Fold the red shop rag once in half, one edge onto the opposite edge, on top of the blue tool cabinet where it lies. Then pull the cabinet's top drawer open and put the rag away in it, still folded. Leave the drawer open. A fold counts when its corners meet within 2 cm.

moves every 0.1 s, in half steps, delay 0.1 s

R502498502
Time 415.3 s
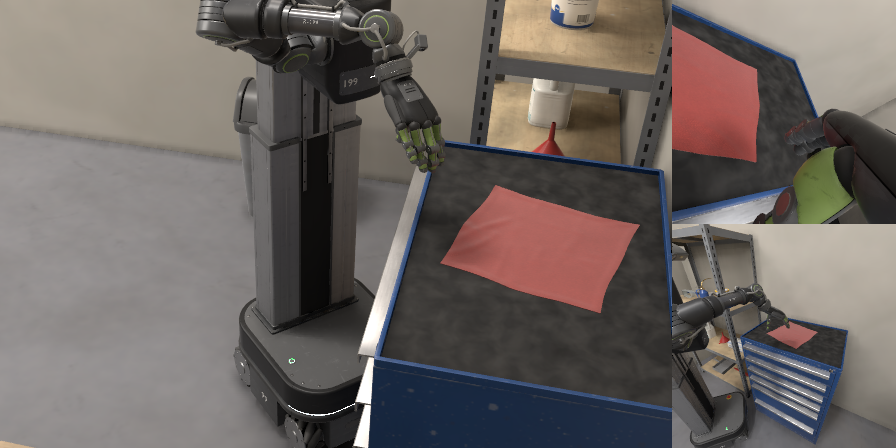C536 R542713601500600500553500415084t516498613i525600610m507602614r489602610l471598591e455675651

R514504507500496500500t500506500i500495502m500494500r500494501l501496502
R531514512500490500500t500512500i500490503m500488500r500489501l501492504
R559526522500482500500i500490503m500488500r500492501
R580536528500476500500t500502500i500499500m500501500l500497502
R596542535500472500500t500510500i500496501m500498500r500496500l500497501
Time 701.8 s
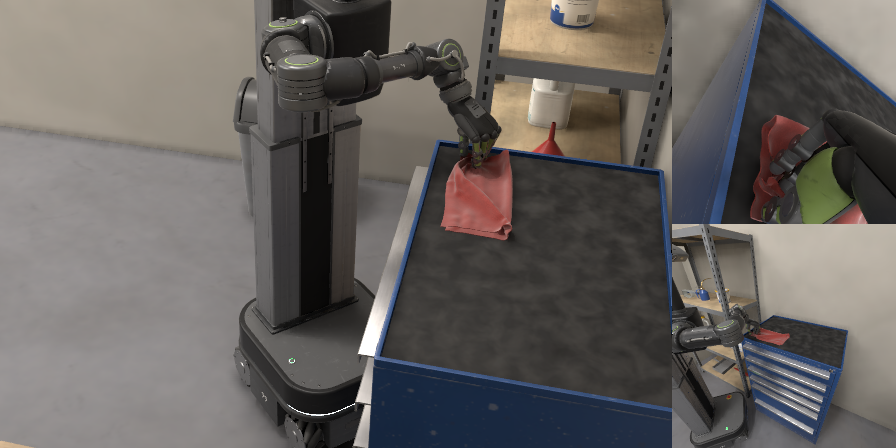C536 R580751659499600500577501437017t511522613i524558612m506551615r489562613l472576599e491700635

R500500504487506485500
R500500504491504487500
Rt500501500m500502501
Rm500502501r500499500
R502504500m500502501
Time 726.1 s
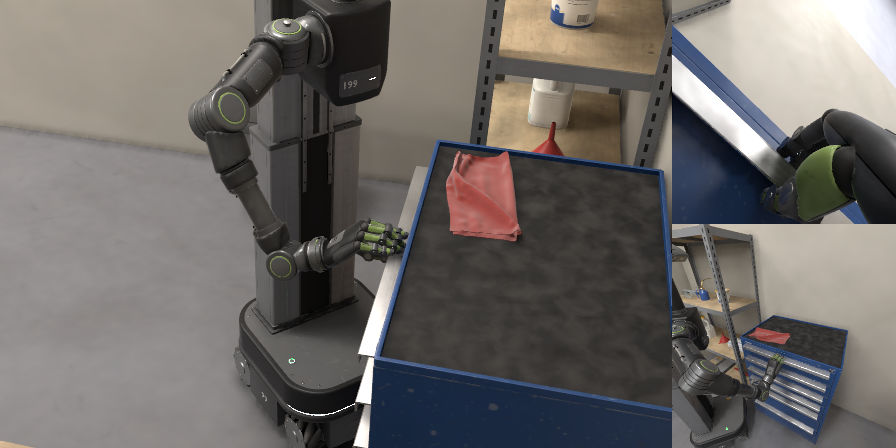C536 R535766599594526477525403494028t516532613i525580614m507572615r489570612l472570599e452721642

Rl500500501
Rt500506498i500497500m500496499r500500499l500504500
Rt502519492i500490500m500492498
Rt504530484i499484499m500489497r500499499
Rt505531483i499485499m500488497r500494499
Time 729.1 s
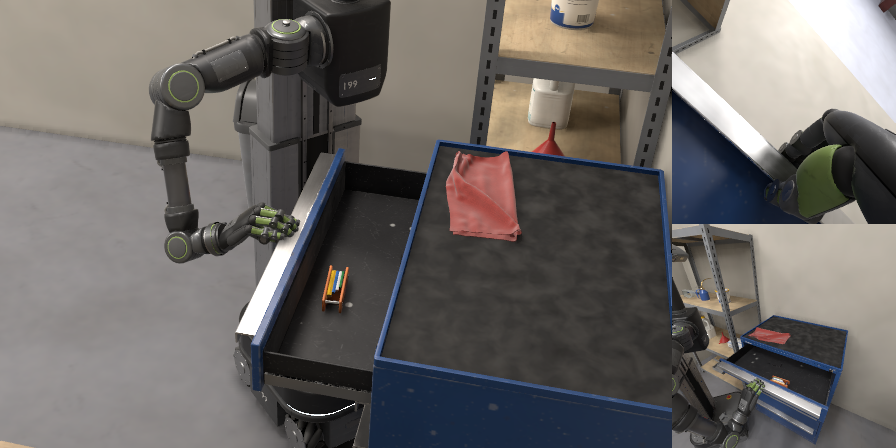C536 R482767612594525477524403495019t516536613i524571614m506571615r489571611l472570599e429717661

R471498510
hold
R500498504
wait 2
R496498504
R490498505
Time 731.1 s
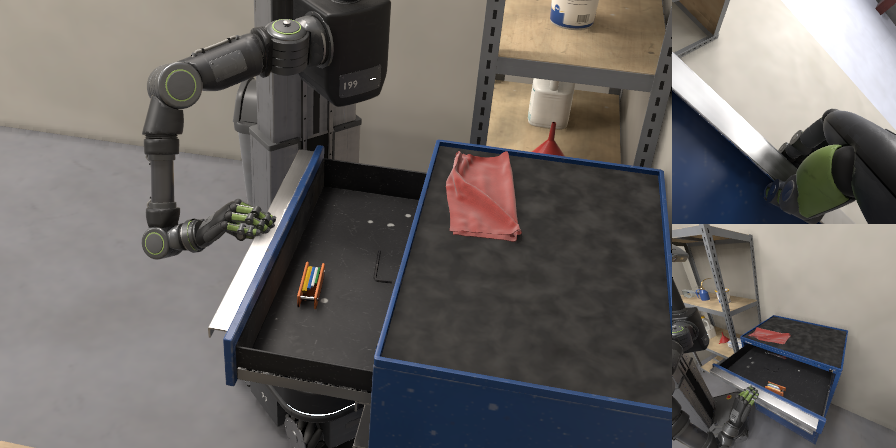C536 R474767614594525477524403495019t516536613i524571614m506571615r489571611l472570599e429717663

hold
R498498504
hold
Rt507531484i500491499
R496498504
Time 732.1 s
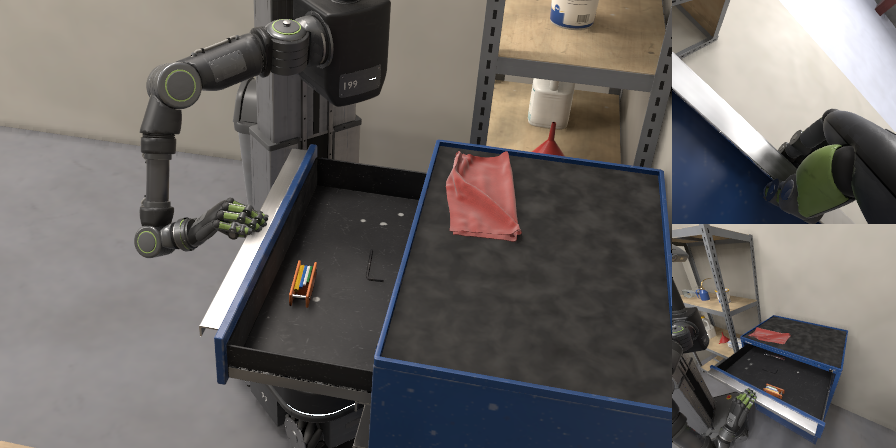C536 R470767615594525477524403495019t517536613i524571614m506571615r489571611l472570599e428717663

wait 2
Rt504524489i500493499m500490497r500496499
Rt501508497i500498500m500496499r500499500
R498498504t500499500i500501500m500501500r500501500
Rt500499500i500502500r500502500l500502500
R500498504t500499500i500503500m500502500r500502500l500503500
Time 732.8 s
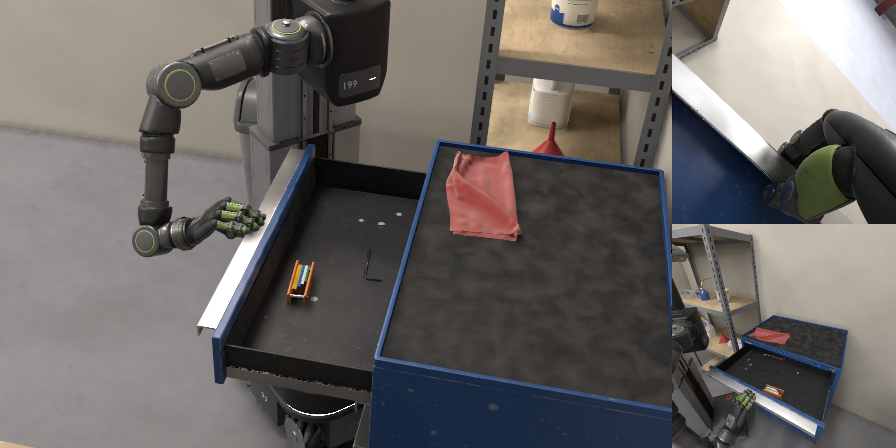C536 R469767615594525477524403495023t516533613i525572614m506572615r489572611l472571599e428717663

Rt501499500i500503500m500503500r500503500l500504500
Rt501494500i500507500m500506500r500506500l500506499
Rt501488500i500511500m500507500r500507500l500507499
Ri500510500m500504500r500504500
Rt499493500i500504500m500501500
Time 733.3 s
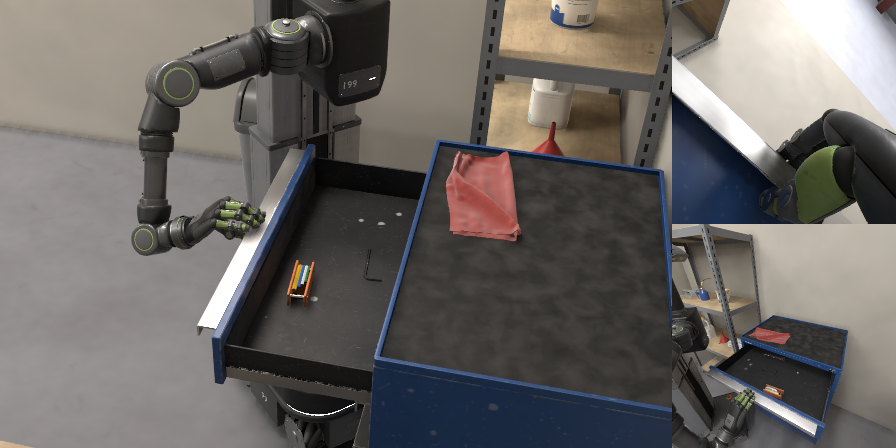C536 R469767615594526477525403494040t517524613i524580614m506579615r489579611l472578598e428717664

Ri500498500
hold
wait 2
R498498502
R482498505
R463498509
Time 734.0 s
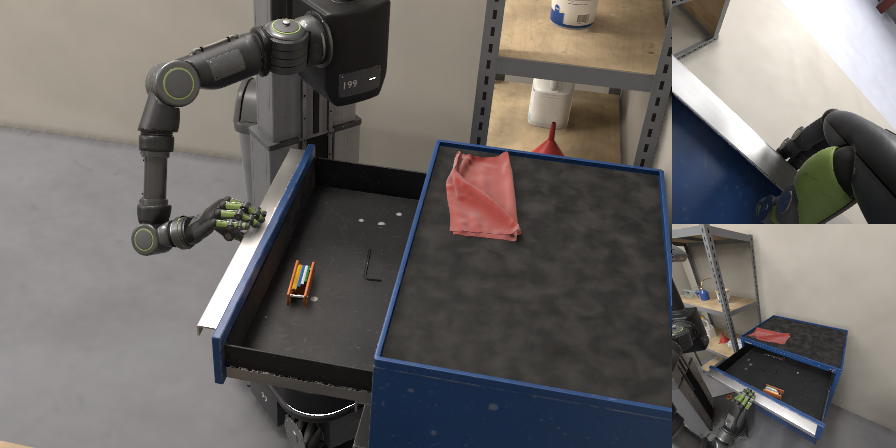C536 R469767615594526477525403494041t516521613i524578614m506579615r489579611l472580598e428717664

R453494513e502496496
R453484513502498504500e491490511
R469462510505498514500e468476556
R485442507506500524500
R502422502508500535500
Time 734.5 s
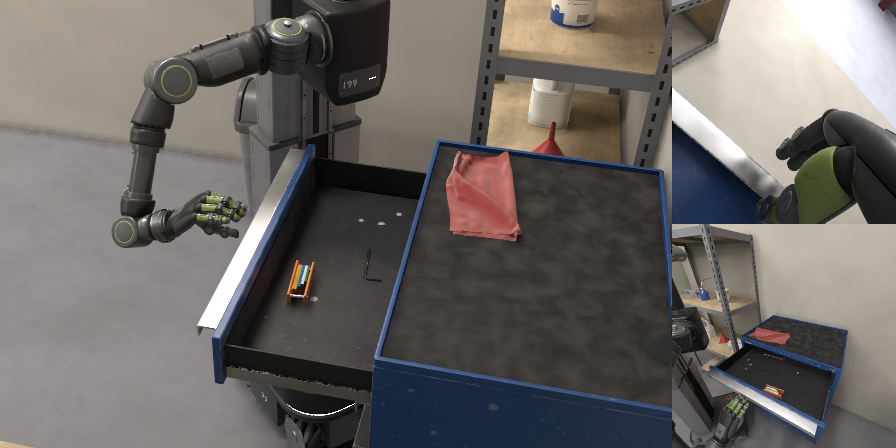C536 R459763617592532478531405492041t516521613i524578614m506579615r489579611l472580598e423713673

R516416499509500539500
R537418491509500541500
R557426486509500541500
R573432483509500541500
R581438482509500541500e508446523
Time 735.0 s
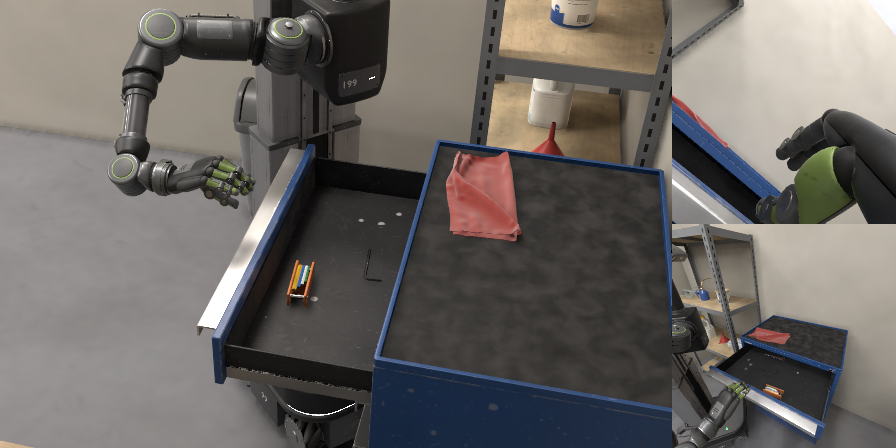C536 R466745616577561482560421486041t516521613i524578614m506579615r489578611l472580598e420700691

R583440482507500539500e511448509
R588442480507500539500e514448495
R590450480509502539500
R596460479509502539500
R606474477509500539500
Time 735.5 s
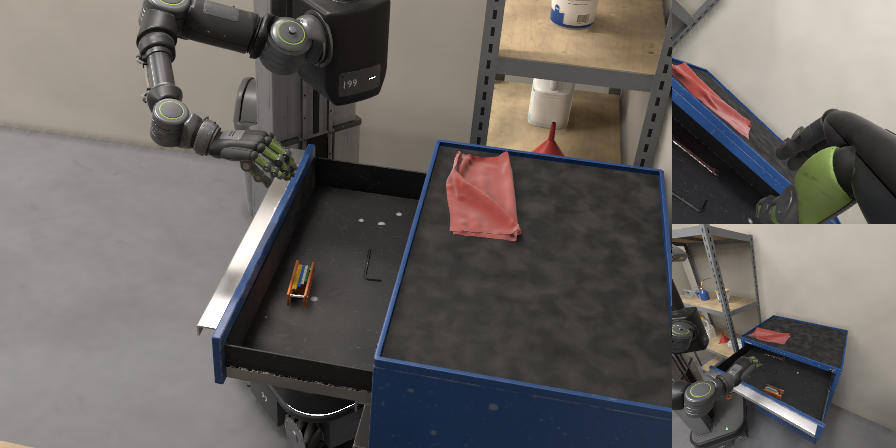C536 R485733611552585488582447480041t516521613i524578614m506579615r489578611l472580598e423688689

R612486476507500537500
R598496479506500530500
R575500485504500522500e522488447
R557500490505500518500e500540448
R553500492503500516500e486596437
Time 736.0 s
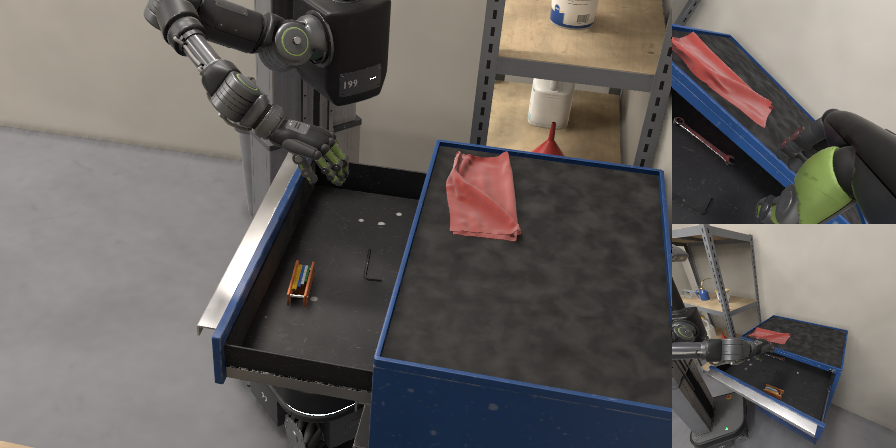C536 R506731607528596494593472478041t516521613i524578614m506579615r489578611l472580598e429684675

R559500486503500518500e496632418
R571502483504500522500
R582504478506502526500
R588504480504508526500e587596398
R589506486504514524500e590550418
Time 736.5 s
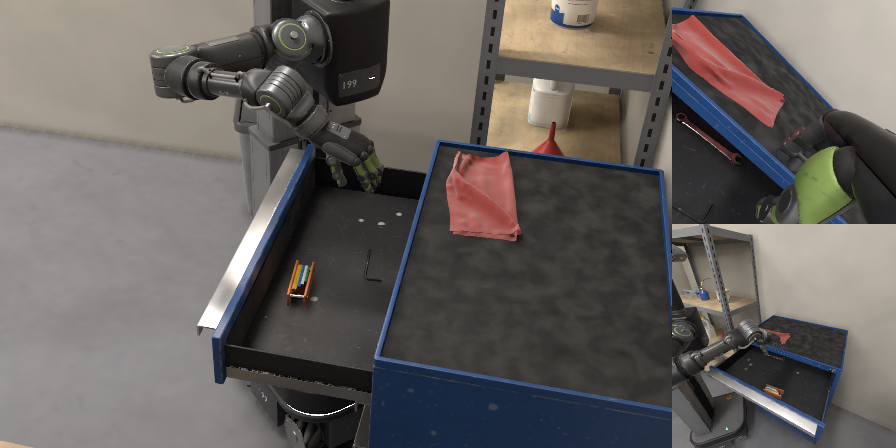C536 R521732603510599499597490477041t516521613i524578614m506579615r489578611l472580598e438715651

R583504494503524518500e570512445
R568504499501532510500e549494465
R556504502500538504500e529488480
R552508504498540500500e523490486
R552508506498542498500
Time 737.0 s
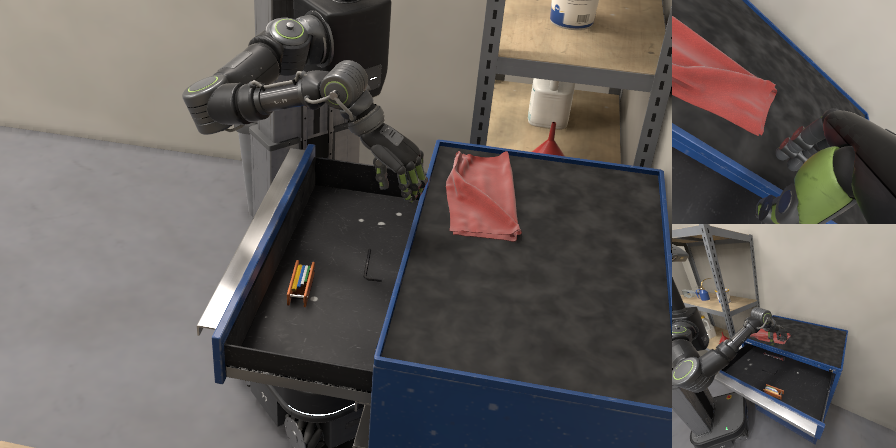C536 R538733601499600500589501455041t516521613i524578614m506579615r489578611l472580598e451715642

R554506506500542498500
R554506504500542500500
R556506504500540500500
R556504504498540500500
R554502506498540500500
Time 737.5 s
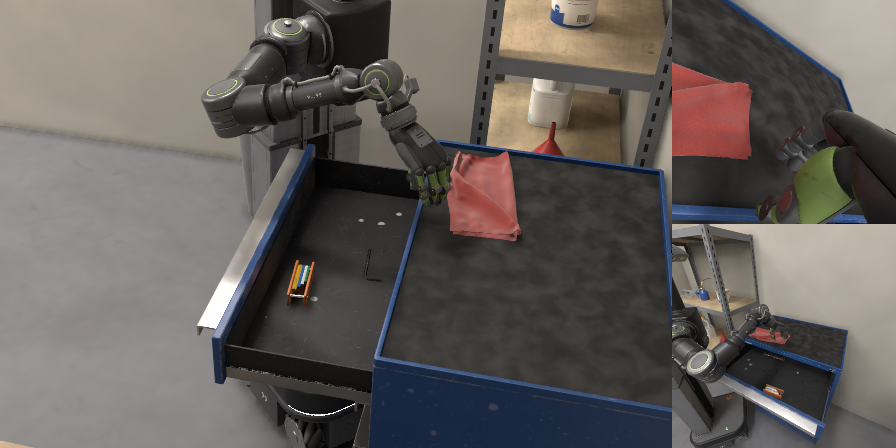C536 R551735601500600500569500427041t516521613i524578614m506579615r489578611l472580598e463715636

R554504506498542500500
R554506504500542500500e575504487
R556506504500542500500
R554506506500540500500
R554504506498540500500
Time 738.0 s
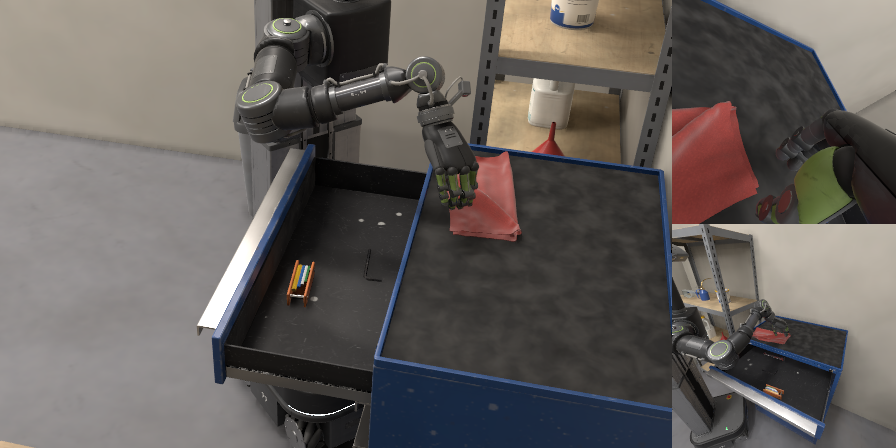C536 R564736602500600501539501408041t516521613i524578614m506579615r489578611l472580598e480714634

R554504504498540500500
R556504504498540500500
R556506506500540500500
R552504506500538500500
R548504505498536500500
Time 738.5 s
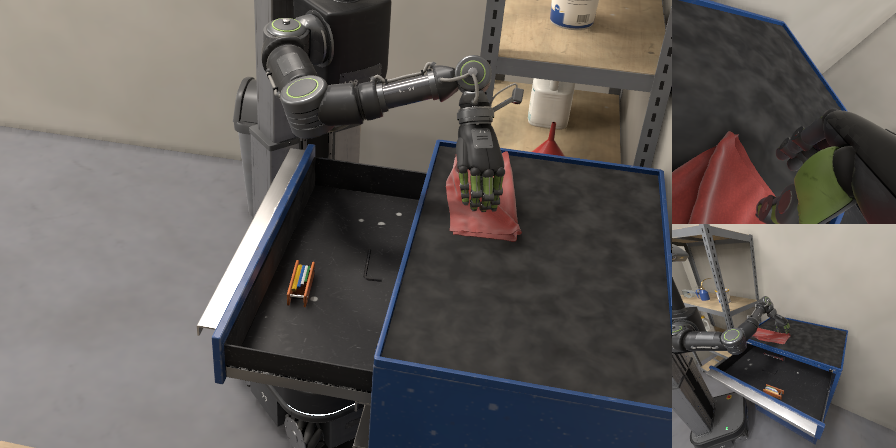C536 R577738602500600501506501400041t516521613i524578614m506579615r489578611l472580598e500711637

R538500505498530500500
R526500506498520500500e541470519
R512498503498510500500
R504498502
hold
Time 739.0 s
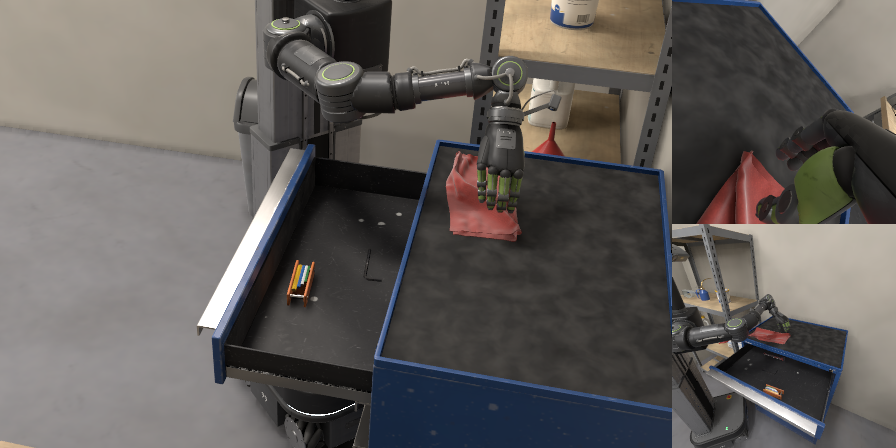C536 R584738603499600500487500401041t516521613i524578614m506579615r489578611l472580598e510706641

hold
hold
R498500504
R488514505
R477530506
R474540506
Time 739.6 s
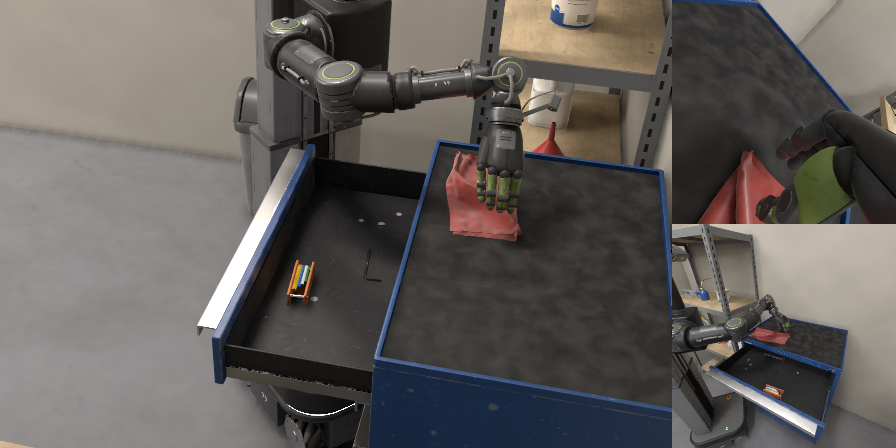C536 R583740603499600500488500401041t516521613i524578614m506579615r489578611l472580598e507708639

R477540506
R485534507
R494530506
R498526504
R500524502
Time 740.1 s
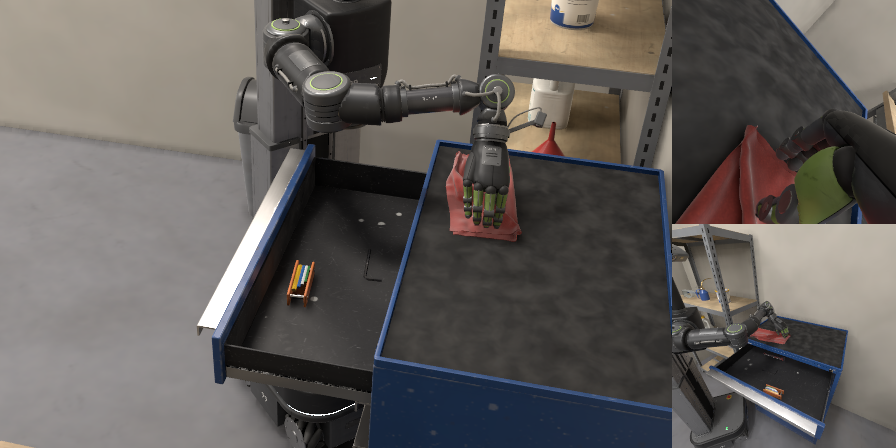C536 R579749604500600500488500401041t516521613i524578614m506579615r489578611l472580598e503711637

R500516502
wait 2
Rt500501500
hold
R502504504t500506500i500498500m500494500r500495500l500495501
R502504506
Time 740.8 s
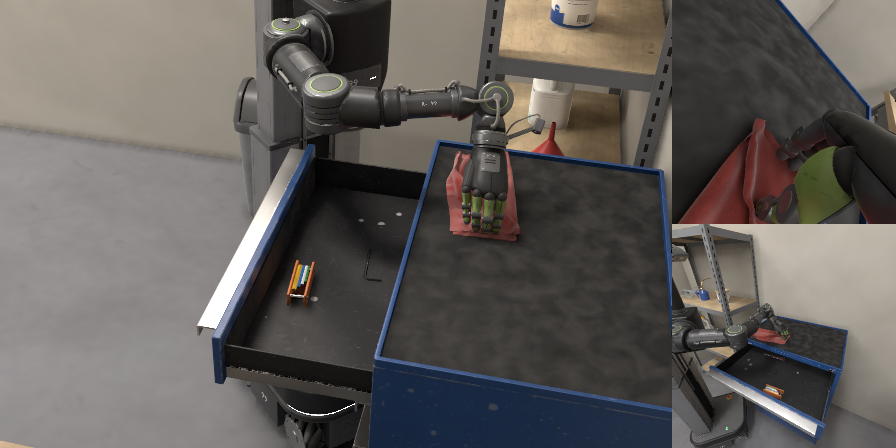C536 R579751604500600499488499401040t516522613i524578614m506578615r489578611l472579598e503712637

R501504508r500495500
R501504510t500505500i500498500m500494500r500495500l500495501
R501504510t500505500m500495500r500495500l500495500
R501504510t500505500m500495500r500495500e502508500
R501504508t500505500i501498500m500495500r500495500l500497500e502510502
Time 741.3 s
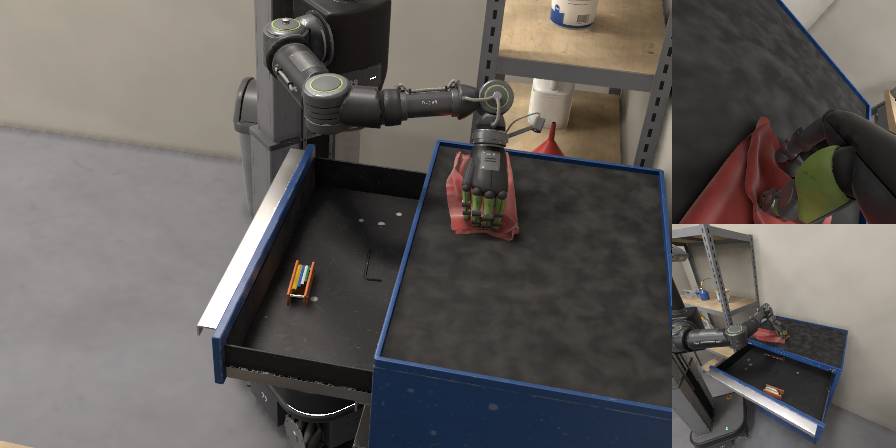C536 R579751605500600499487499401026t516530613i524575614m506570614r489570611l472570599e503712637

R501504508t500505500m500495500r500495500l500501500
R501504508t500505500m500495500r500495500l500502500
R501504510t500505500i500498500m500495500r500495500l501500500
R501504510t501506500m500495500r500495500l500501500
R501504510t500505500i500498500m500495500r500495500
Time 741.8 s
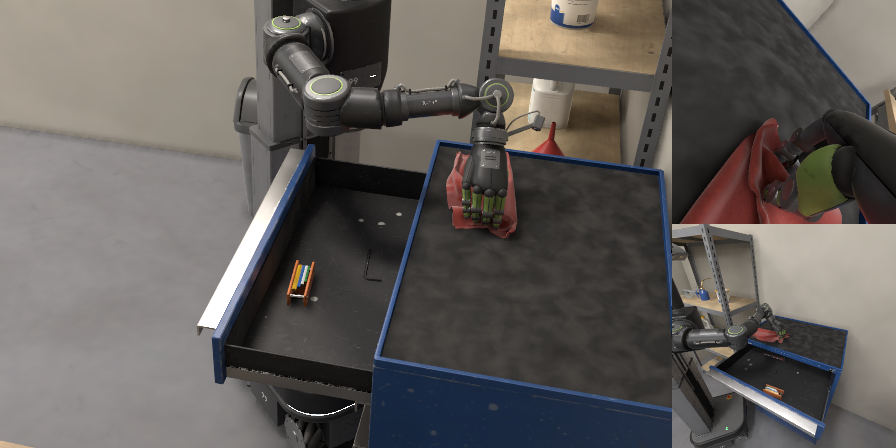C536 R579751607500600500488499401015t516537614i525573614m506562614r489563611l472571599e503713638

R501504510t500506500i500497500m500495500r500494500l500499500e500490498
R501504510t500505500i500497500m500495500r500494500l500499500e500484498
R501504508t500505499i500496499m500495500r500494500
Rt500505499i500495500m500495500r500494499
Rt500507498m500494500r500494499
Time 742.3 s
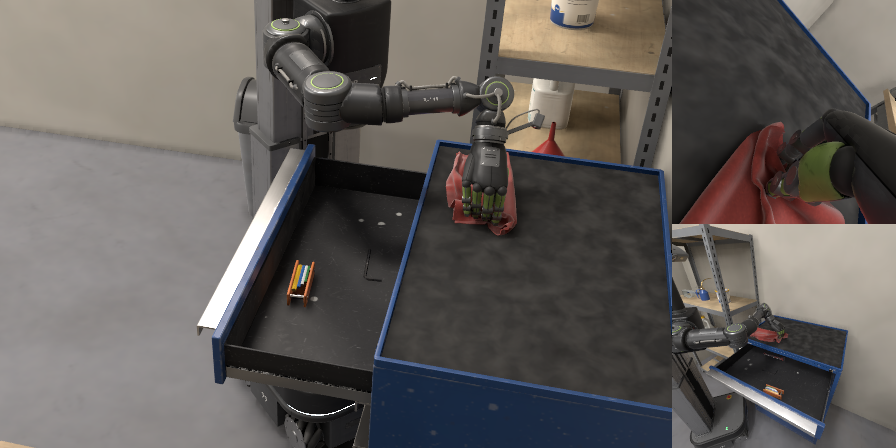C536 R579751608500600499488499401004t516542614i525567613m506557615r489555612l472570599e503711638

Ri500501500m500500499
Rt500503499i500499500m500500499l500504500
R502506504
Ri499500500
Rt500501500i500498500
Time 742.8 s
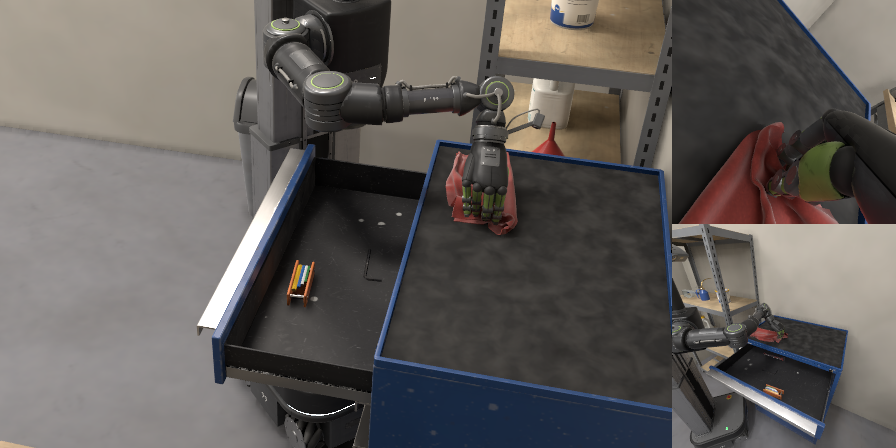C536 R579751609499600499488499401003t516543614i525566613m506557615r489550611l472574599e503711638

Ri500497500
R502502504i500498500
R502486506i500497500
R501466508i500496499
R501448510
R501440510e502458504
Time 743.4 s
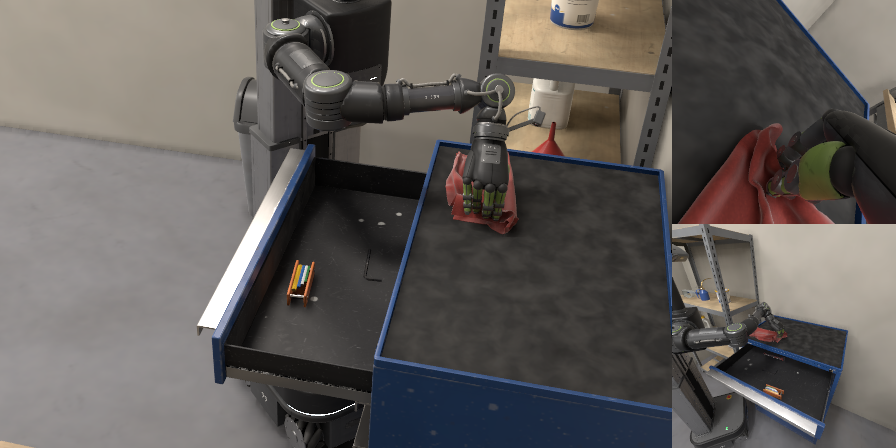C536 R580748609499600500488500401001t516542614i525562612m506558615r489550611l472574599e504708638

R501444510e502452506
R501452508e502456506
R500470506e500474504
Re500488502
Rt501507498i500502501m500497499r500504500
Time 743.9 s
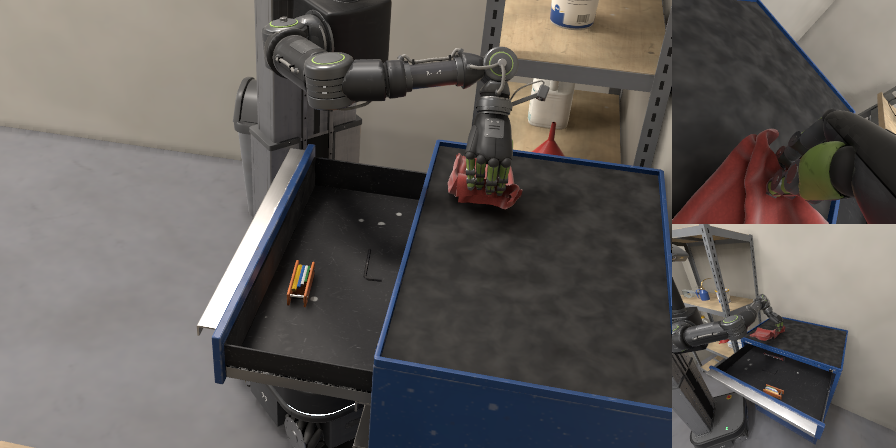C536 R580737611500600500488500401001t516542614i525561612m507558615r489550611l472574599e504700639

Rt502513495i499499500m500495498l500499500
Rt502519492i499495499m500494497
Rt502518492
Rt502517493m499492497l500502500
Rl500503500
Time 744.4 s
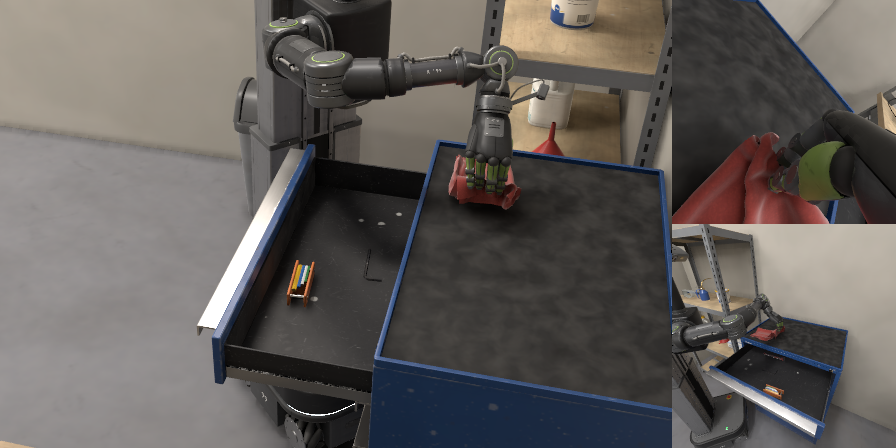C536 R580737611499600500488500401000t517546612i525561612m507559615r489554611l472573599e504700639

hold
Rl501500500
Ri499494498l500499500
hold
hold
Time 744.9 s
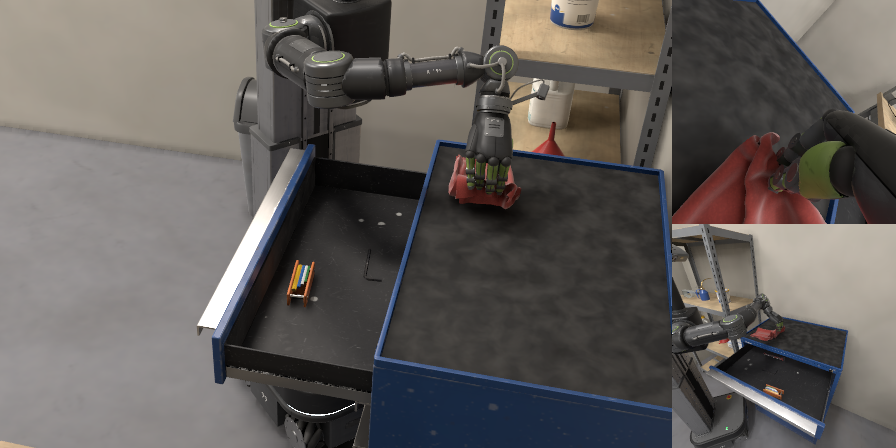C536 R580737611499600500488500401000t517546613i525561612m507559616r489554611l472575599e504700639

Rl500502500
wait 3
Rl500499500
hold
hold
Rl500501500
Rl500502500
hold
R500498504
R499482510l500499500
R499458518e499466508
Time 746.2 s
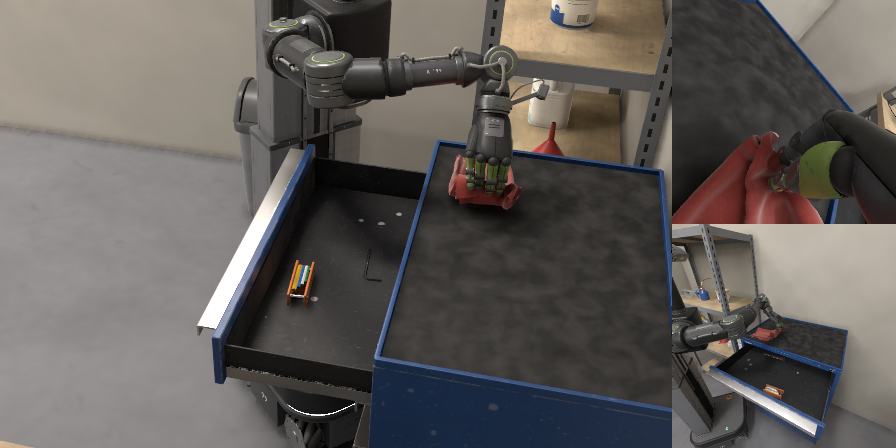C536 R580737611499600500488500401000t517547612i524562612m507559616r489554611l472577599e504700639

R500432528e499438516
R500416534l500501500e500422526
R498406536l500502500e498416534
R492404534e495416540
R480404523502504500500e485420541
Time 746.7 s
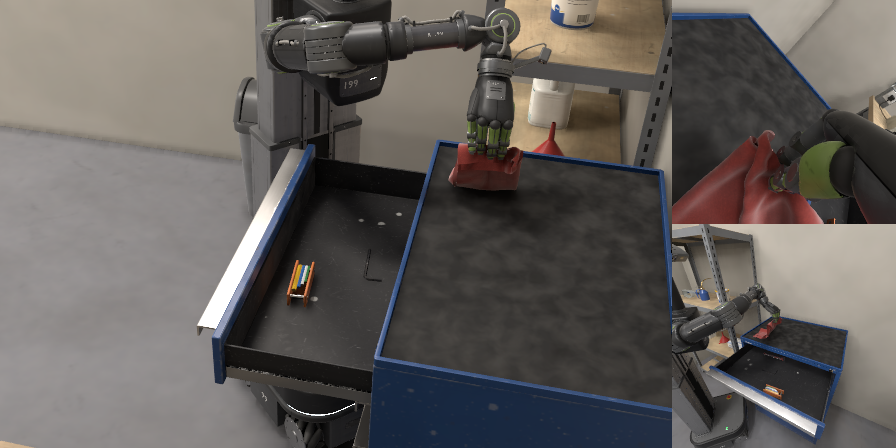C536 R579717618500600499488499401000t517547612i524562612m507559616r489554611l472578598e503682645

R467408508502506500500l500499500e475426540
R453416489500508500500e465436536
R442422476500508500500e458452527
R436428469500508500500l500502500e456462523
R434430467500508500500l500503500e459470519
